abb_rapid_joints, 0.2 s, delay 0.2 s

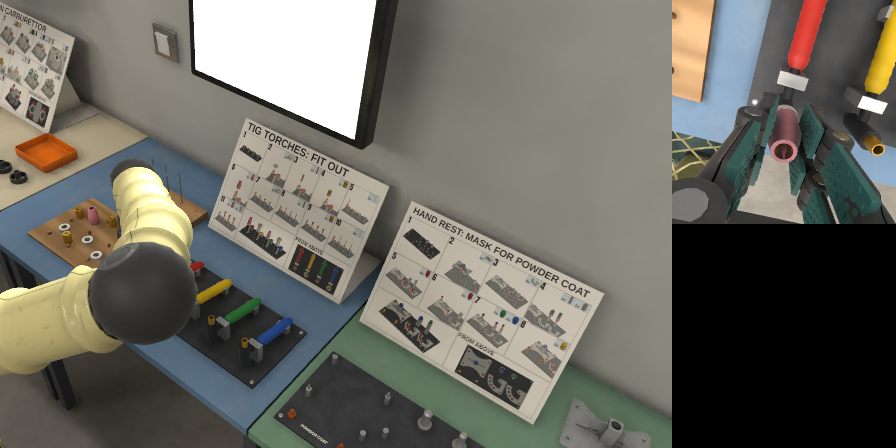R joints 144 51 38 128 -68 -67 58, 564 -248 117, 0 0 -100, 0 -100 0, 21. Torso joints 557. Base. Camera 21 -1010 1026, 66 39 -64, 57 -81 10
MoveAbsJ [144.3,50.7,37.5,128.4,-67.8,-67.4,57.8], vmax, fine, tool0;
g_MoveTo 20.9;
Set_torso [556.6];
Set_base [0.0,0.0,0.0];

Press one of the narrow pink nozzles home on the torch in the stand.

MoveAbsJ [143.3,50.4,36.9,128.5,-68.7,-66.3,58.1], vmax, fine, tool0;
g_MoveTo 0.4;
Set_base [0.1,0.0,0.0];
